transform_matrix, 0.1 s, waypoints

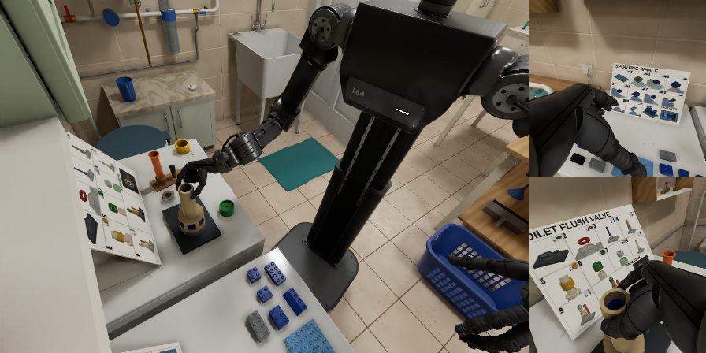R 529 -281 1043, 72 13 -68, 18 -98 0, 25, tips 11 14 104, 14 66 106, 5 38 53, -8 36 47, -18 35 43. L 463 281 1257, 21 -61 -77, -94 -34 1, 81, tips 13 10 103, 18 -89 104, 3 -90 105, -11 -90 102, -24 -88 86. Base. Camera 750 148 1581, -56 -42 -71, -67 74 9
right matrix: 0.667 0.176 0.724 0.529 0.119 -0.984 0.129 -0.281 0.735 0.000 -0.678 1.043; gripper: 0.025; thumb: 0.011 0.014 0.104; index: 0.014 0.066 0.106; middle: 0.005 0.038 0.053; ring: -0.008 0.036 0.047; little: -0.018 0.035 0.043
left matrix: 0.265 -0.940 0.215 0.463 -0.719 -0.341 -0.606 0.281 0.643 0.006 -0.766 1.257; gripper: 0.081; thumb: 0.013 0.010 0.103; index: 0.018 -0.089 0.104; middle: 0.003 -0.090 0.105; ring: -0.011 -0.090 0.102; little: -0.024 -0.088 0.086
base: 0.000 0.000 0.000

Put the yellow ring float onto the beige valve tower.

right matrix: 0.667 0.175 0.724 0.521 0.116 -0.985 0.130 -0.286 0.736 -0.003 -0.677 1.058; gripper: 0.031; thumb: 0.011 0.008 0.104; index: 0.014 0.071 0.106; middle: 0.005 0.038 0.054; ring: -0.008 0.035 0.048; little: -0.018 0.034 0.043
left matrix: 0.265 -0.940 0.215 0.463 -0.720 -0.341 -0.605 0.280 0.642 0.006 -0.767 1.257
